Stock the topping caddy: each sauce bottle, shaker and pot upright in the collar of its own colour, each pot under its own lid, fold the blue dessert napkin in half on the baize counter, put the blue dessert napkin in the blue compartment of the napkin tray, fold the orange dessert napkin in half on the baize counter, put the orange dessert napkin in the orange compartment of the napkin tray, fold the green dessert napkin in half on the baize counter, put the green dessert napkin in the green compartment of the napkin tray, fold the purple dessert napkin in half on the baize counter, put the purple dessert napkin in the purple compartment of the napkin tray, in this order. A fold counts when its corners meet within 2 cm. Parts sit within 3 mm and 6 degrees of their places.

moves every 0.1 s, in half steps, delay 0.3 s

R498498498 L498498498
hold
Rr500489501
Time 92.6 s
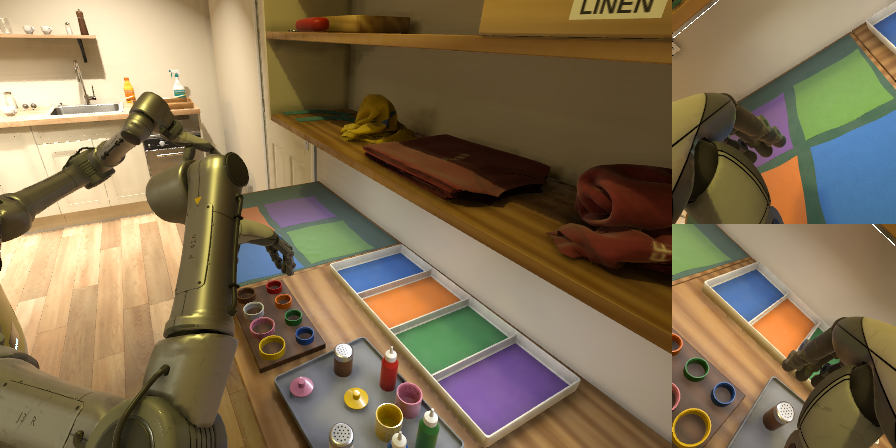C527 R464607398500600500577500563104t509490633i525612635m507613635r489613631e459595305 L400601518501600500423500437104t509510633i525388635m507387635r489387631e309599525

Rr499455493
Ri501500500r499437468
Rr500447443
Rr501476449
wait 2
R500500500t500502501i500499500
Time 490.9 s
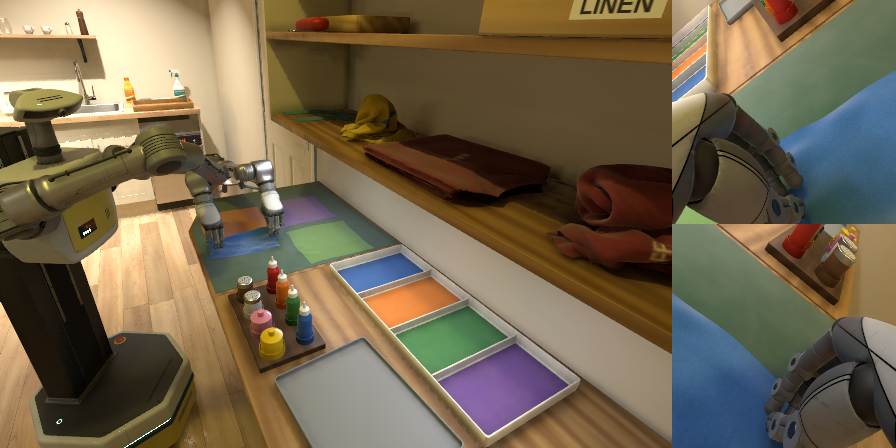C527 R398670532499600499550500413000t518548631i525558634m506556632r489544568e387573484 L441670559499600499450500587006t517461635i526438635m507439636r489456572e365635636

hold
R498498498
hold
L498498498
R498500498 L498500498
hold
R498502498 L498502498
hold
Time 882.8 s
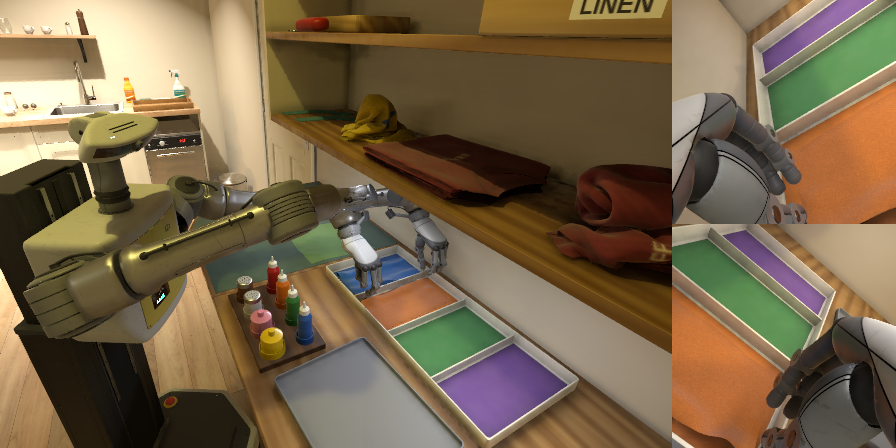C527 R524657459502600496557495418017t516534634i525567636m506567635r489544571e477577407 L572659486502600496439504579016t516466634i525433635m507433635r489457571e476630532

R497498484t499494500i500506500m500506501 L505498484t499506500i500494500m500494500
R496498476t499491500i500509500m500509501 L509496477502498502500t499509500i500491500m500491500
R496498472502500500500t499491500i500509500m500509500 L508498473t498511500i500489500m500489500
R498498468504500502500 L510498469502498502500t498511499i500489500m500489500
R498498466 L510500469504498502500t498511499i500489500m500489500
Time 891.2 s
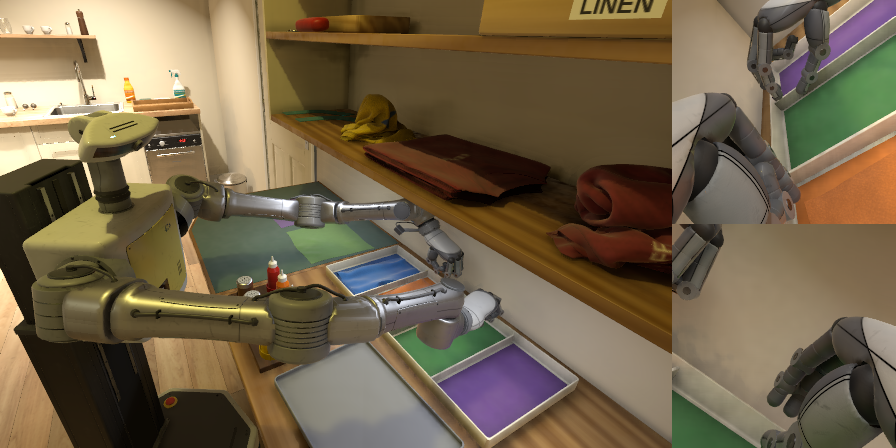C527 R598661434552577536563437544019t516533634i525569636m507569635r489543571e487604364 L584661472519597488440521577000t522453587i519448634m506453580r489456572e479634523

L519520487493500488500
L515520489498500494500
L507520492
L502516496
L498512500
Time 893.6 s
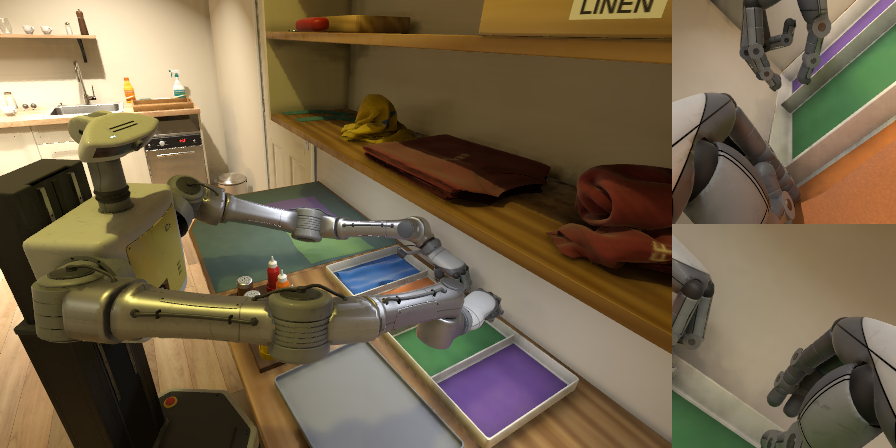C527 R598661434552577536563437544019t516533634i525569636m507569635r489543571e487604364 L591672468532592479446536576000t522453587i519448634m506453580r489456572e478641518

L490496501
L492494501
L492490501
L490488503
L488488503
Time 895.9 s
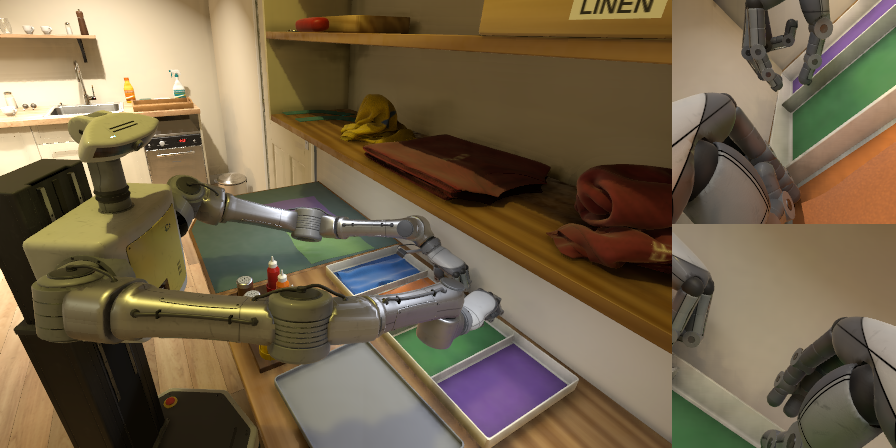C527 R598661434552577536563437544019t516533634i525569636m507569635r489543571e487604364 L591672468531593479445535576000t522453587i519448634m506453580r489456572e478641518

L496498498i500502500
hold
hold
Li500499500
hold
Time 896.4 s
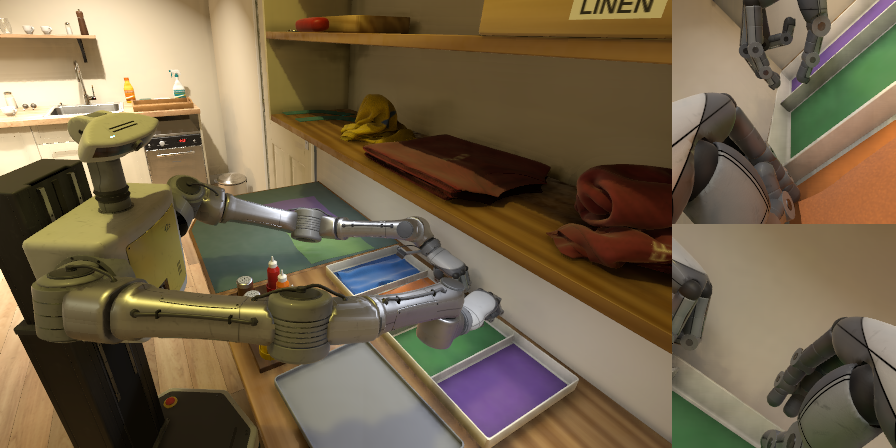C527 R598661434552577536563437544019t516533634i525569636m507569635r489543571e487604364 L591673468531593479445535576000t522453587i519449634m506453580r489456572e478642518

hold
L496496500500500498500t500499500
L494496502i499497501
L492498503500502498500
L490498503i500498501
L492496501
L492494501i500499500
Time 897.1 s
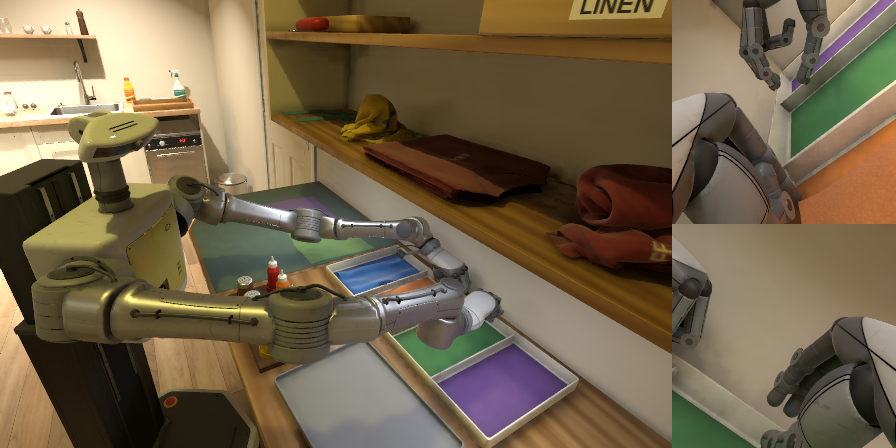C527 R598661434552577536563437544019t516533634i525569636m507569635r489543571e487604364 L591672469532592479446536576000t522453587i519450634m506453580r489456572e477642519

L492494501
L494492500
L494490500i500501500
L492490501i500500501
L492492501
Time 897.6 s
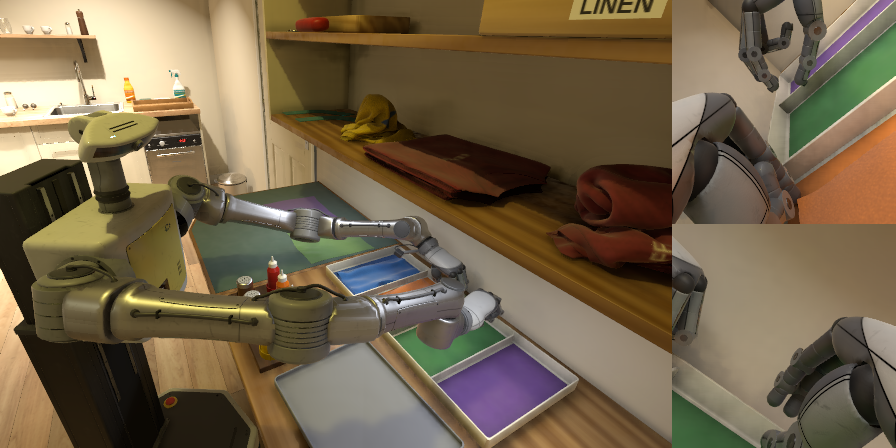C527 R598661434552577536563437544019t516533634i525569636m507569635r489543571e487604364 L589672469532592479446536576000t523452587i519449634m506453580r489456572e476643521

L494494500
hold
hold
L496496498
hold
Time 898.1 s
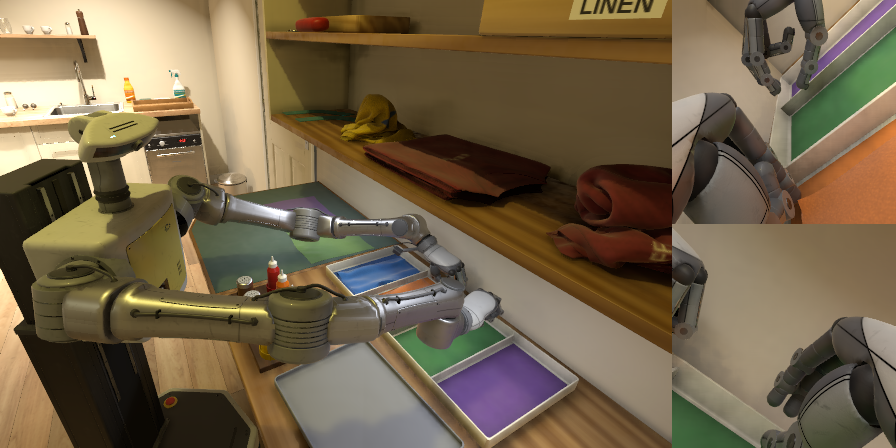C527 R598661434552577536563437544019t516533634i525569636m507569635r489543571e487604364 L588671470532592479446536576000t523452587i519449634m506453580r489456572e476643522

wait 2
L494500498
L492500499500498500500
L492498501
L490494503
L490492503
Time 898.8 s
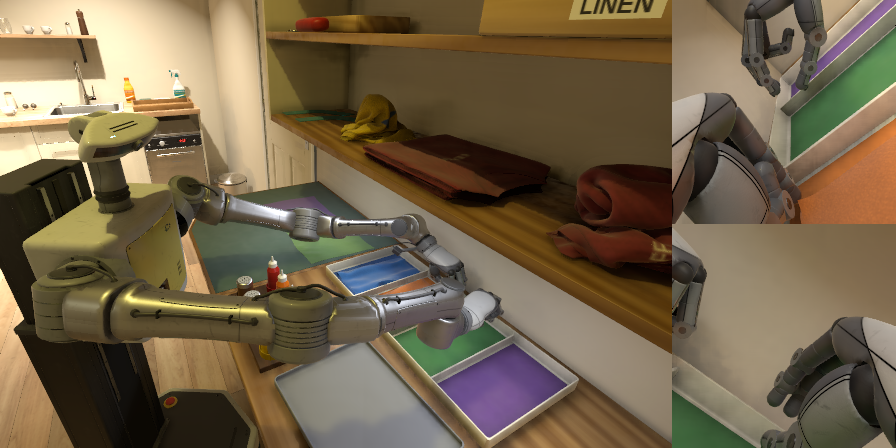C527 R598661434552577536563437544019t516533634i525569636m507569635r489543571e487604364 L588671470532592479446536576000t523452587i519449634m506453580r489456572e475644522

L488492503
L488494503
L488496503
L490496501
hold
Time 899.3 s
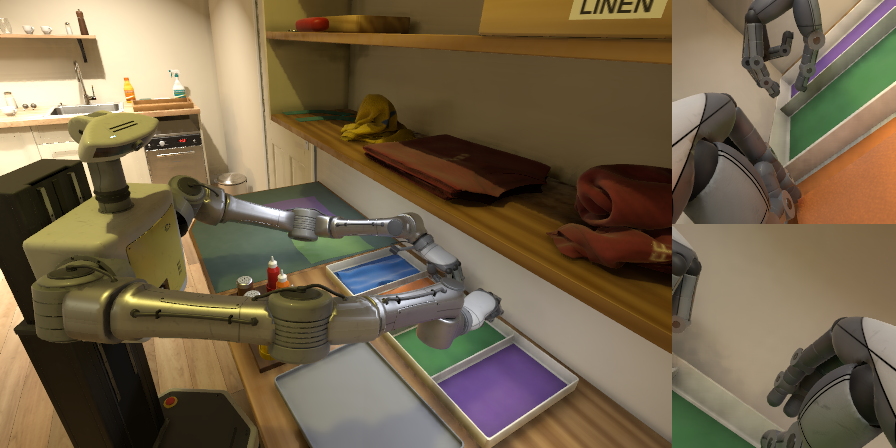C527 R598661434552577536563437544019t516533634i525569636m507569635r489543571e487604364 L586670470533592479446536576000t523452587i519449634m506453580r489456572e474645525

hold
hold
L494498500
L492498503502502502500
L490496505
L490496505
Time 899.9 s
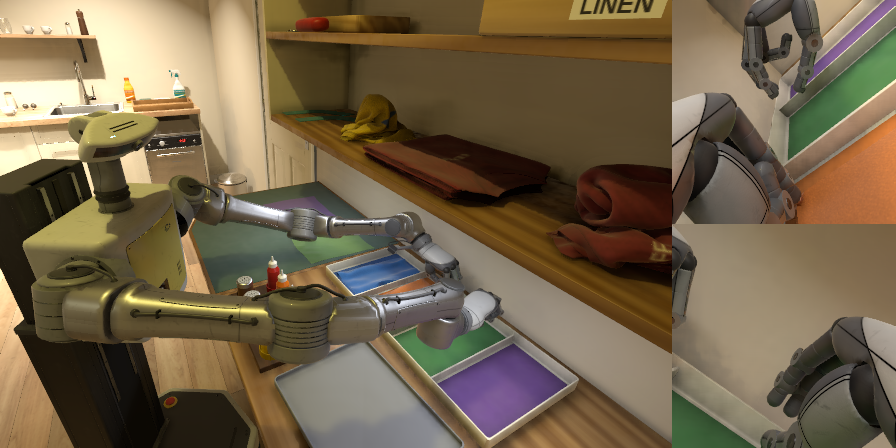C527 R598661434552577536563437544019t516533634i525569636m507569635r489543571e487604364 L584670471532592479446536576000t523452587i519449634m506453580r489456572e473645526

L488498505
hold
L494496500
hold
hold
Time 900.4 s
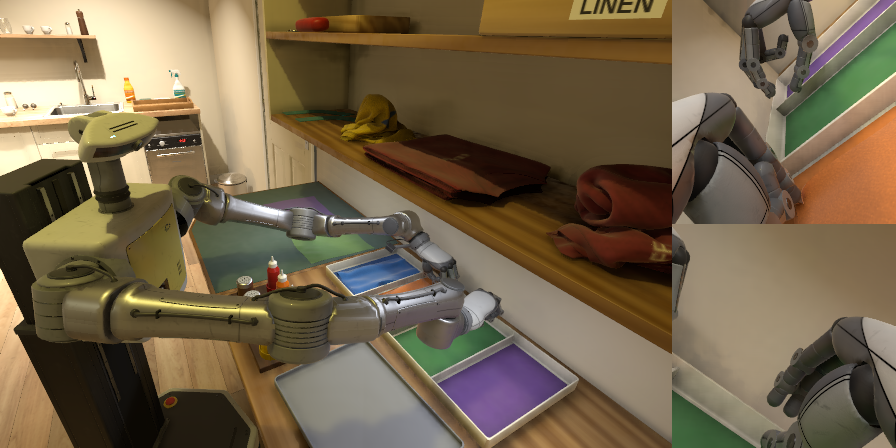C527 R598661434552577536563437544019t516533634i525569636m507569635r489543571e487604364 L583670472532593480446535576000t522452587i519449634m506453580r489456572e472646528

hold
L500498496
L502498494498498498500
L506498494
L506500494
L506500494
L506500494
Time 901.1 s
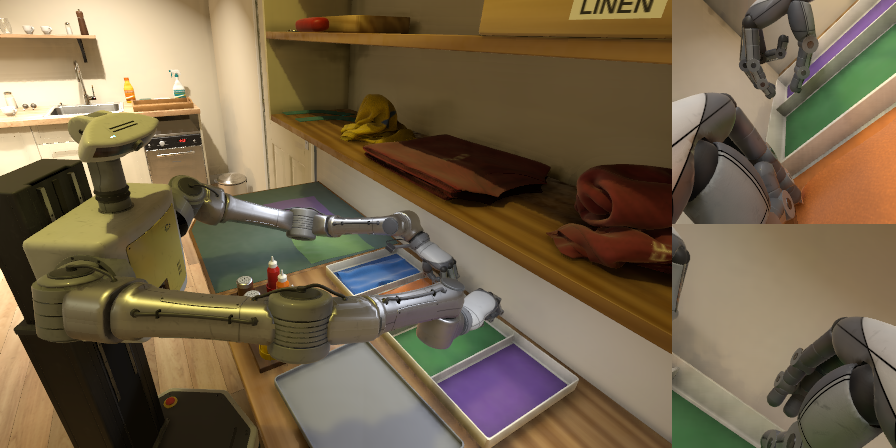C527 R598661434552577536563437544019t516533634i525569636m507569635r489543571e487604364 L583670472532592479445536576000t523452587i519449634m506453580r489456572e472646527

hold
hold
hold
L498494498
L500492496502502500500
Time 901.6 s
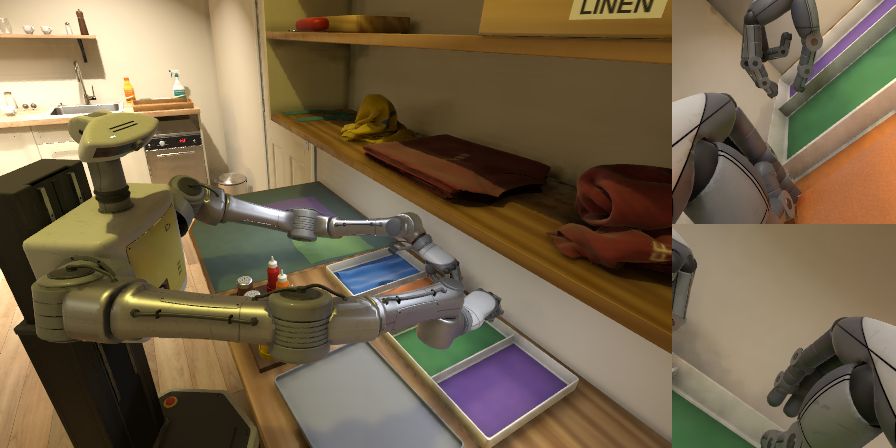C527 R598661434552577536563437544019t516533634i525569636m507569635r489543571e487604364 L585670471532592479446536576000t523452587i519449634m506453580r489456572e474645525

L500490496
L498492496
L496494498
L494496498
L492498499
L492500499
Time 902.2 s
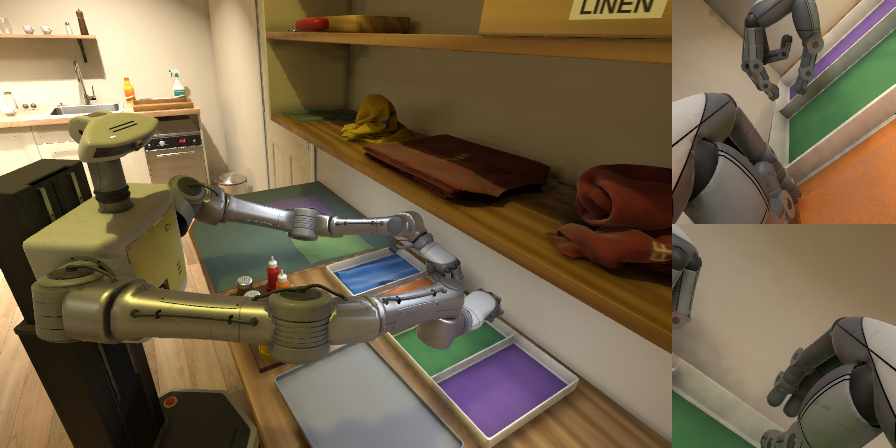C527 R598661434552577536563437544019t516533634i525569636m507569635r489543571e487604364 L585669470532592480446536576000t522452587i519449634m506453580r489456572e474644525

L492502499
hold
L496500498
hold
hold
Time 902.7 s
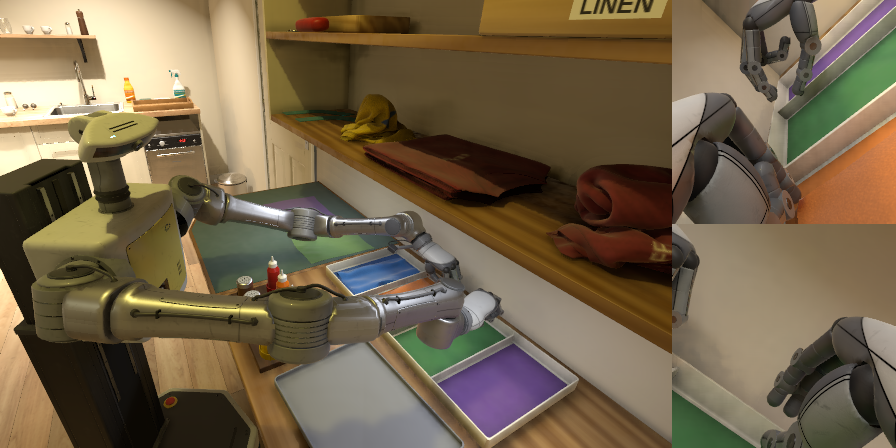C527 R598661434552577536563437544019t516533634i525569636m507569635r489543571e487604364 L584669470532593480446535576000t523452587i519449634m506453580r489456572e473645526

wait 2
L498500498
L498502498
L498504498
L498504498
L498504498
L498502498
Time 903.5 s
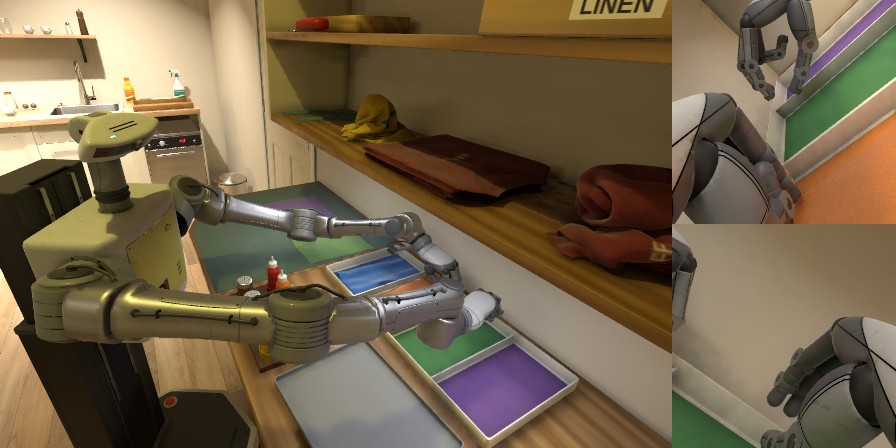C527 R598661434552577536563437544019t516533634i525569636m507569635r489543571e487604364 L584670470532593480446535576000t523452587i519449634m506453580r489456572e473646525

L496502498
L496502498
hold
L498500498
L498502498498498500500
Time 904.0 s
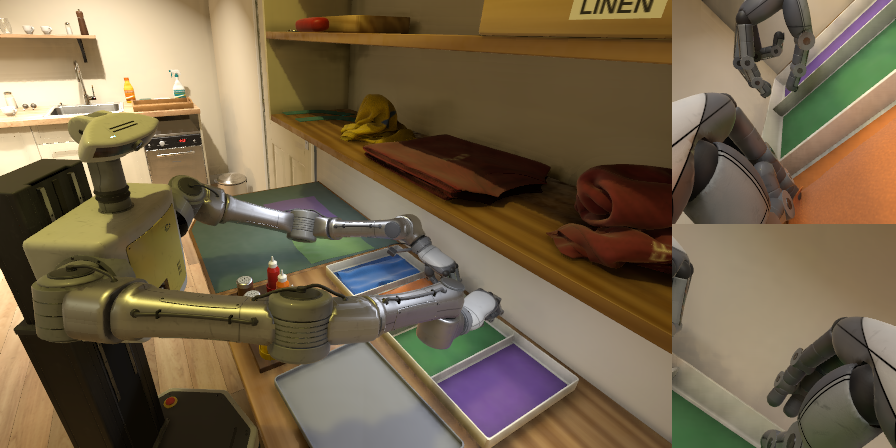C527 R598661434552577536563437544019t516533634i525569636m507569635r489543571e487604364 L584672470532593480446535576000t523452587i519449634m506453580r489456572e473646525

L498502500
L498504500500500500500
hold
L498498498500500500500
Li499498501
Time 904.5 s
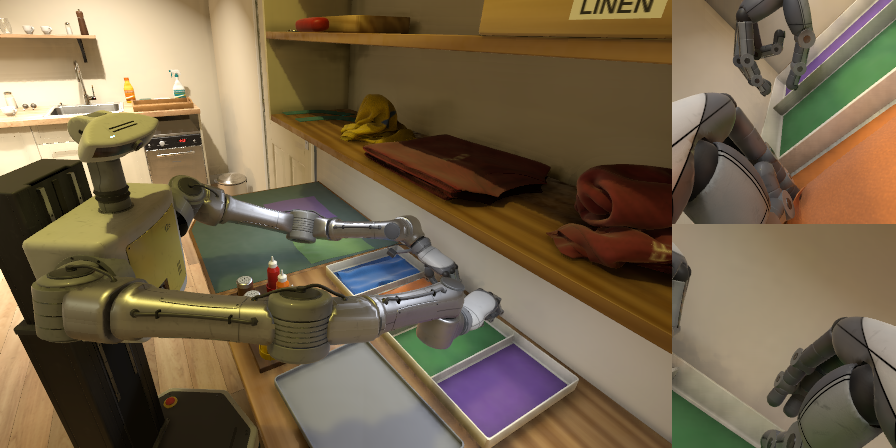C527 R598661434552577536563437544019t516533634i525569636m507569635r489543571e487604364 L584672470532592479446536576000t522452587i519449634m506453580r489456572e473647525

hold
hold
R496496498
hold
hold
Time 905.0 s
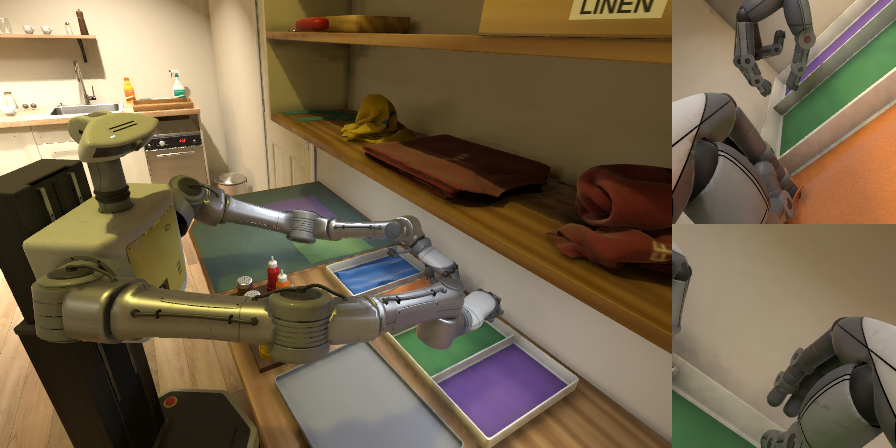C527 R598661434552577536563437544019t516533634i525569636m507569635r489543571e487604364 L584672470532592479446536576000t523452587i518448635m506453580r489456572e473647525

L496496498502500500500
L496492498
L500490498
L504488496
L505486492i500501500
L509482489
L509480487
